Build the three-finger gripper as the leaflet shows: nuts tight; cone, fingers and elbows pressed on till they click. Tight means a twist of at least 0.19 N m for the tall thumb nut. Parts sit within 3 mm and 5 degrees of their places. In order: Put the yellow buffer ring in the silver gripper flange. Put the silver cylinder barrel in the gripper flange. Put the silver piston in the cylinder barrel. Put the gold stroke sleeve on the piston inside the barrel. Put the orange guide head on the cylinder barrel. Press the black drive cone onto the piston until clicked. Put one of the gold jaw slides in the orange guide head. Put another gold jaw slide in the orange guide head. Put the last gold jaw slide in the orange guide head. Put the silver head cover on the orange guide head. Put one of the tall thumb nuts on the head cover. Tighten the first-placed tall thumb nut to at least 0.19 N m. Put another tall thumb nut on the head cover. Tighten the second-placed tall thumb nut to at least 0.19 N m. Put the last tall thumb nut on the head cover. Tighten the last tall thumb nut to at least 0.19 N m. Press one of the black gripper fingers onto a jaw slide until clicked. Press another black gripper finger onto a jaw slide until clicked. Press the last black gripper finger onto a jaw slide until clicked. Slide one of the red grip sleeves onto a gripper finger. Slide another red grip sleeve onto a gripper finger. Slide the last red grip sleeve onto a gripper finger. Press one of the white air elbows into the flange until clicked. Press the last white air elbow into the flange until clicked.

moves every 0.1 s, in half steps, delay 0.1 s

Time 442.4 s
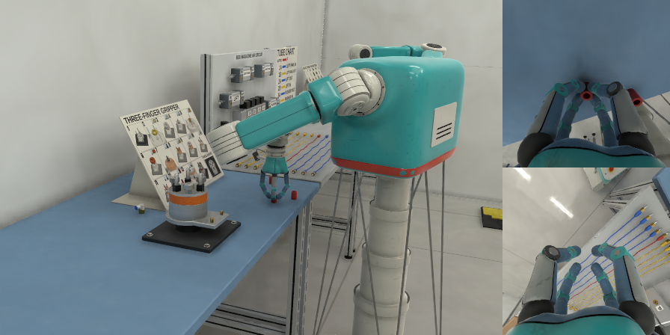C515 R601579745500600501409500541027t500480623i520500623m500520623r480500623e671528759 L520631636499600499505501600012t500511622i511500623m500486623r485500623e489575572

L500480500
L500472500i481500488
L500470500
L501470498
L501476498
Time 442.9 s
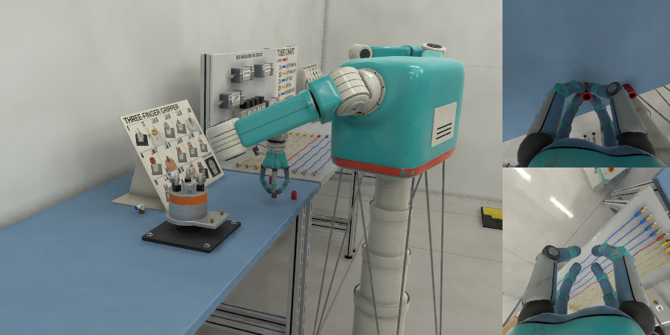C515 R601579745500600501409500541027t500480623i520500623m500520623r480500623e671528759 L519626637499600500505501600011t500511622i510500622m500486623r485500623e488573573

hold
hold
hold
L495488493
L486476485
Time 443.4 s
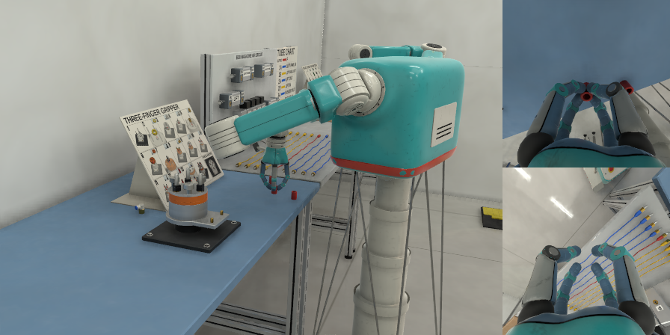C515 R601579745500600501409500541027t500480623i520500623m500520623r480500623e671528759 L519623636499600499505501600011t500511622i510500622m500486623r485500623e487571573

L471458472
L457442461i481499489m499521488r522499487
L442430448500502500500i481499489m499521488r522499487
L433426437i481499489m498521488r522499487
L427428432i481499489m498522487r522499487
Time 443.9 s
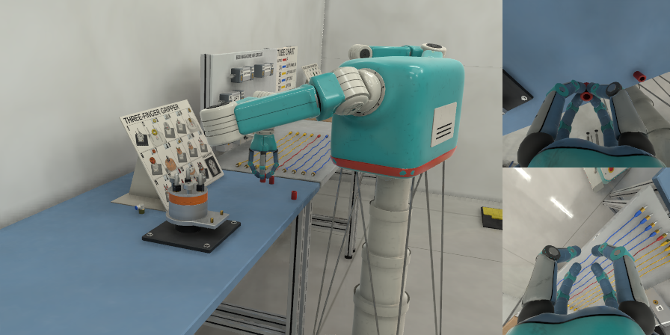C515 R601579745500600501409500541027t500480623i520500623m500520623r480500623e671528759 L506607625499600500506500600011t500510622i510500623m500486623r485500623e485557556

L422432428498502499500t500489494i482499489m498522487r522499487
L421438426i482498489m498521487r522498487e529418409
L419444425499502502500i482498489m498521487r522498487
L416450422499502502500i482498489m498521487r522498487
L415456421i482498489m498521487r522498487
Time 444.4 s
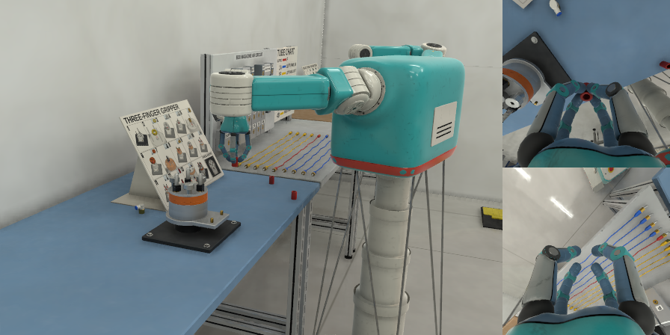C515 R601579745500600501409500541027t500480623i520500623m500520623r480500623e671528759 L487593607499600500507500600011t500510622i510500623m500486623r485500623e491540537

L412464421500502500500i482498489m498521487r522498487
L412474421t499490494i482498489m498521487r522498487
L421486426500502500500t499490494i482498489m497521487r523498486
L434494438t499490494i482497489m497521487r523498486
L453500457t499490494i482497489m497522487r523498486
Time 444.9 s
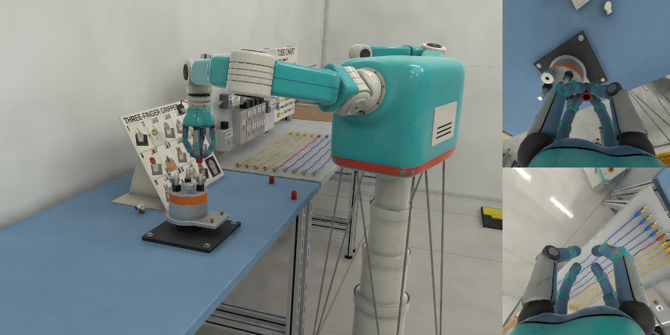C515 R601579745500600501409500541027t500480623i520500623m500520623r480500623e671528759 L463586585499600500509500600011t500510622i510500623m500486623r485500623e501527524

L471502472t499490494i482497489m497522486r523497486
L488500487t499490494i482497489m497522486r523497486
Lt499490494i482497489m497522486r523497486
Lt499490494i483497489m497522486r523497486
Lt499490494i483497489m497522486r523497486
Lt499490494i483497490m497522486r523497486
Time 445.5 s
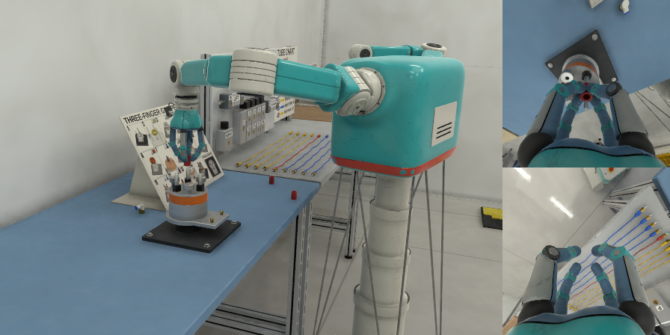C515 R601579745500600501409500541027t500480623i520500623m500520623r480500623e671528759 L459587581499600500509500600011t500510622i510500623m500486623r485500623e502527523

L504502498t499490494i483497490m497522486r523497486
L505506497500502500500t499490494i483497490m497522486r523497486
L504506495t499491495i483497490m497522486r523497486
L501506498t499491495i483497490m497522486r523497486
L500508500t499491495i484497490m497522486r523497486
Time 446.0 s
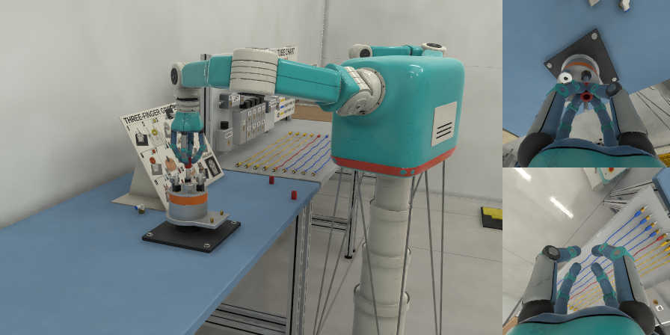C515 R601579745500600501409500541027t500480623i520500623m500520623r480500623e671528759 L460588580499600500510500600011t500510622i510500623m500486623r485500623e502527523

L500508500t499491495i484497491m497522486r523497486
Lt499491495i484496491m496522486r523497486
L501498498t499491495i484496491m496522486r523497486
Lt499491495i484496491m496522486r523497486
Lt499491495i484496491m496522486r523497486
L501498498t499491495i484496491m496522486r523496486
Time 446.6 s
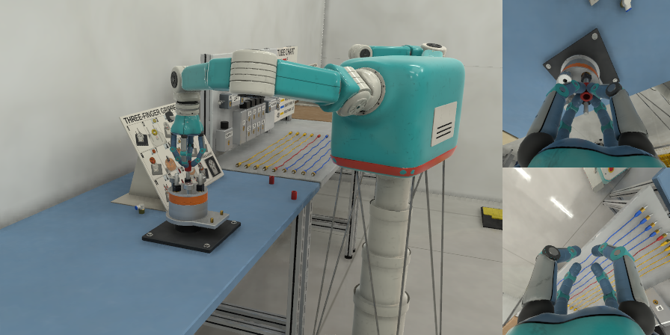C515 R601579745500600501409500541027t500480623i520500623m500520623r480500623e671528759 L460590580499600500510500600011t500510622i510500623m500486623r485500623e502527523

L501506498t499491495i484496491m496522486r523496486
L501516498t499491495i484496491m496522486r523496486
L503522500t499491495i484496491m496522486r523496486
L503520500t499491495i484496491m496522485r523496485
L500516500t499491495i484496491m496522485r523496485
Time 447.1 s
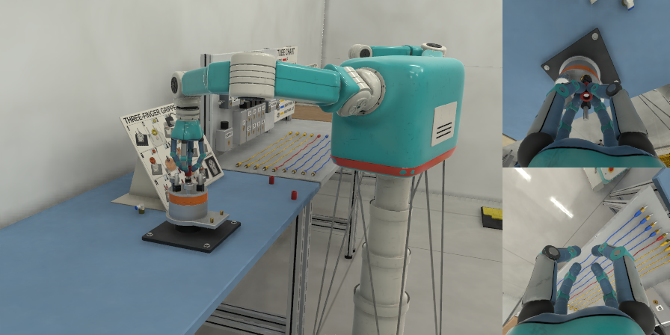C515 R601579745500600501409500541027t500480623i520500623m500520623r480500623e671528759 L460594580499600500510500600011t500510622i510500623m500486623r485500623e502529523

L500512500t499491495i484496491m496522486r523496485
Lt499491495i485496491m496522486r523496485
Lt499492495i485496491m496522486r523496486
L501504498t499492495i485496491m496522486r523496486
Lt499492495i485496491m496522486r523496486
Lt499494497i488497494m498517490r518498490
Lt500498499i496499498m499506497r506499497
Lt500501500i501500500m500499500r499500500
Lt500502500i502500500m500498500r498500500
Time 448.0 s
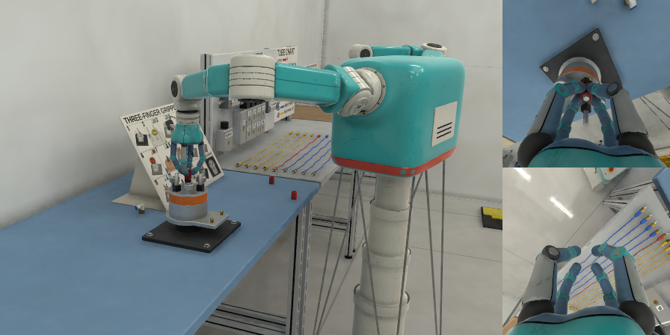C515 R601579745500600501409500541027t500480623i520500623m500520623r480500623e671528759 L460596580499600500510501600012t500511622i510500623m500485622r485500623e501530523

Lt500503500i503500500m500497500r497500500
Lt500504500i504500500m500497500r497500500
Lt500507500i509500500m500494500r494500500
Lt500506501m500496501r497500500
Lt500505501i505500500m500498501
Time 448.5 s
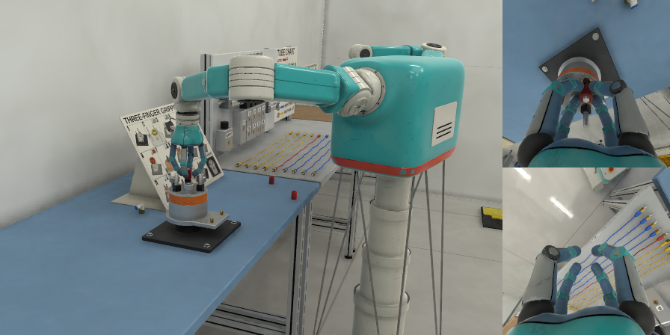C515 R601579745500600501409500541027t500480623i520500623m500520623r480500623e671528759 L460597580499600500510501600024t500518622i517500623m500480622r480500623e501530523

hold
L501494498
L501486498
L500478500
L500466500
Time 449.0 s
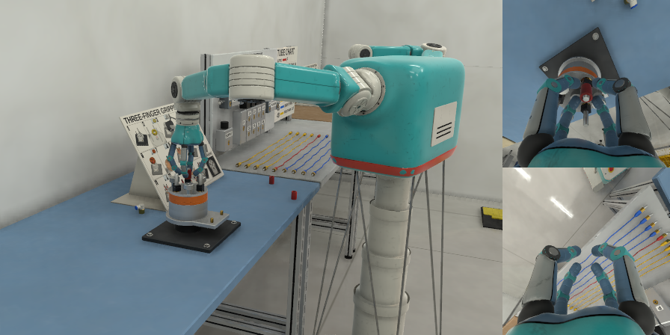C515 R601579745500600501409500541027t500480623i520500623m500520623r480500623e671528759 L460595580499600500510500600029t500521623i521500623m500479623r479500623e502529523

L501460498
L501464498
L501476498
L500486500
hold
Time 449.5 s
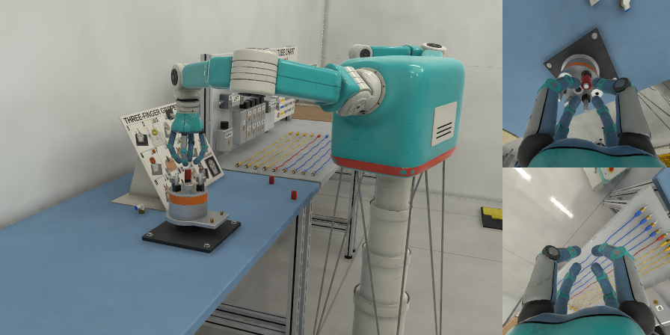C515 R601579745500600501409500541027t500480623i520500623m500520623r480500623e671528759 L460588580499600500510500600029t500521623i521500623m500479623r479500623e502527523

hold
hold
L512496508t500505500i505500500m500496500r495500500
L524492518
L545488536m500496500
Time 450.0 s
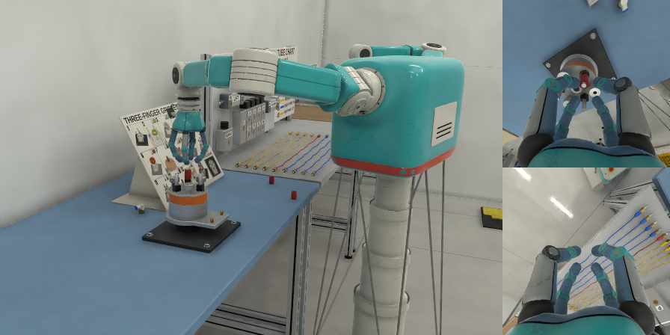C515 R601579745500600501409500541027t500480623i520500623m500520623r480500623e671528759 L461588582499600500509500600033t500524623i523500623m500477623r477500623e502527523

L565488553
L582494568
L593502575e470526532
L598512579
L598520579
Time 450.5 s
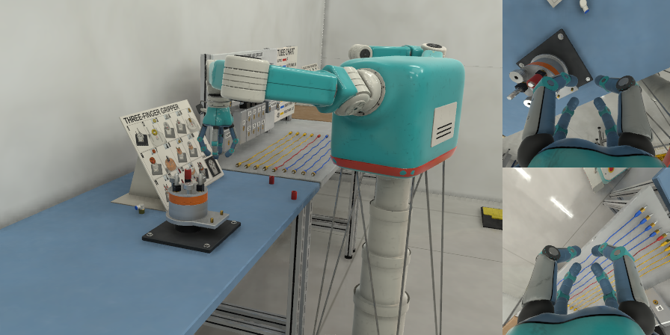C515 R601579745500600501409500541027t500480623i520500623m500520623r480500623e671528759 L484588601499600500510501600038t500526623i526500623m500474623r474500623e495533530

L595526580
L596532578
L593538575
L593542575
L591546576502498501500
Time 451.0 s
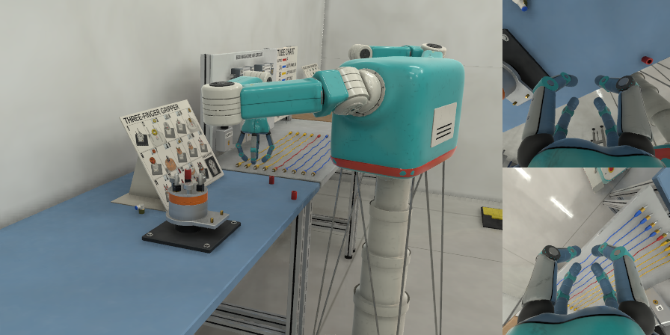C515 R601579745500600501409500541027t500480623i520500623m500520623r480500623e671528759 L507597620499600499510501600038t500526623i526500623m500474623r474500623e485547549

L589552574
L587556570
L584560568501500498500
L574560558
L562556548
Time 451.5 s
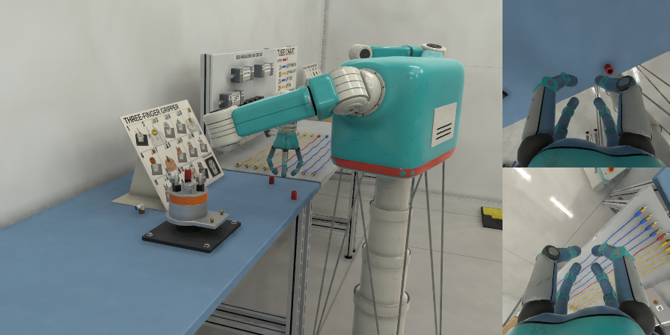C515 R601579745500600501409500541027t500480623i520500623m500520623r480500623e671528759 L531615641499600499509501600039t500526623i526500623m500474623r474500623e487570586

L541540532
L526524519
L512510508
hold
L500496500
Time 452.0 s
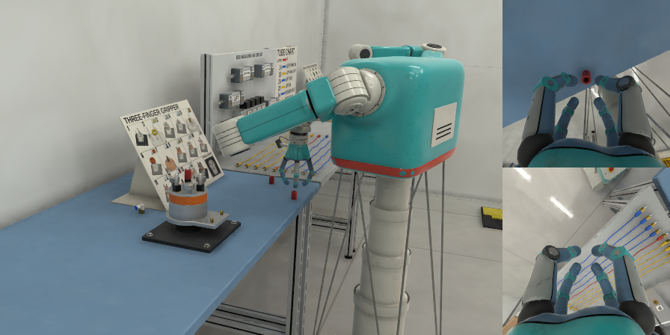C515 R601579745500600501409500541027t500480623i520500623m500520623r480500623e671528759 L537622646499600499509501600039t500526623i526500623m500474623r474500623e491575592

hold
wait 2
L500506500
L499518502
L500530503
L500534503
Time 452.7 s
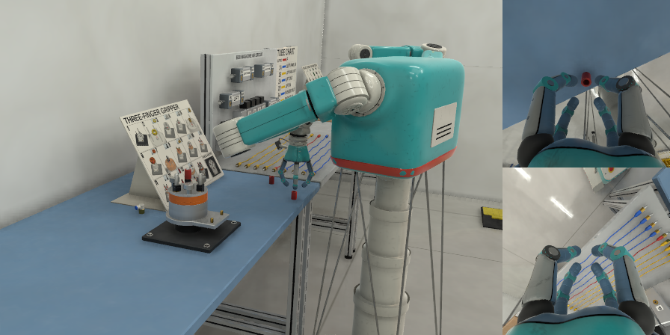C515 R601579745500600501409500541027t500480623i520500623m500520623r480500623e671528759 L537624646499600500509501600039t500526623i526500623m500474623r474500623e491576592

L499528502
L499516502
L501506498
hold
hold
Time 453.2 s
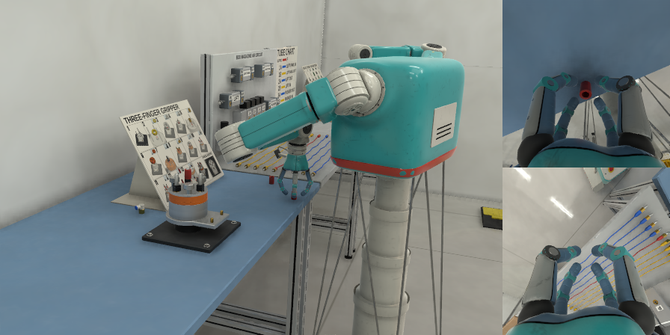C515 R601579745500600501409500541027t500480623i520500623m500520623r480500623e671528759 L536631647499600499509501600039t500526623i526500623m500474623r474500623e493579591

hold
Lt500495500i496500500m500506500r504500500
hold
Lt500495500i496500500m500506500r504500500
Lt500495500i495500500m500506500r504500500
Lt500495500m500506500r504500500
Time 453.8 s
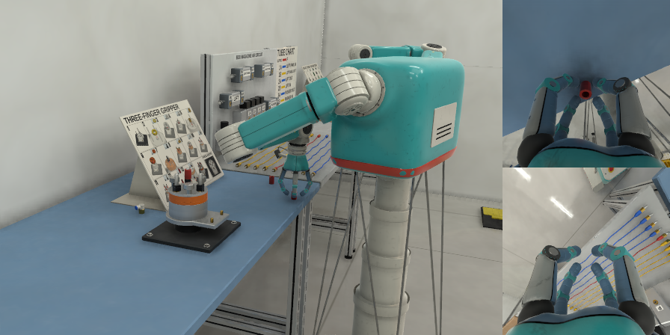C515 R601579745500600501409500541027t500480623i520500623m500520623r480500623e671528759 L537631647499600499509501600027t500521623i522500623m500480623r478500623e493579591

Lt500495500i495500500m500506500r504500500
Lt500495500i495500500m500506499r505500500
Lt500495500i495500500m500506499r505500500
Li495500500m500502500r505500500
Lt500500499i497500500m500501500r505500500
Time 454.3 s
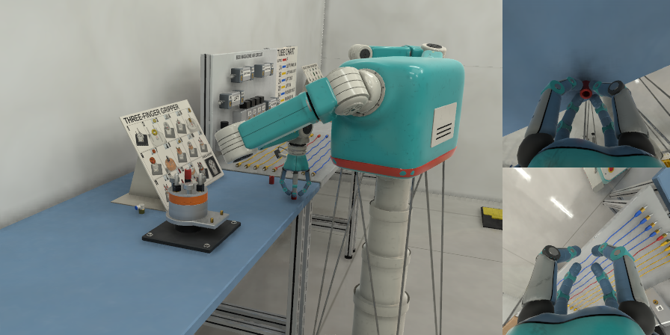C515 R601579745500600501409500541027t500480623i520500623m500520623r480500623e671528759 L536631647499600499509501600015t500514624i516500623m500486624r484500623e493579591

L500494500t500501499i500500499m500501499r505500500
L500490500i500500499r503500500
L501480498t500492497i490500495m500510495r507500496
L501472498t500487494i482500491m500518491r515500491
L501468498t500484492i477500487m500522487r520500487
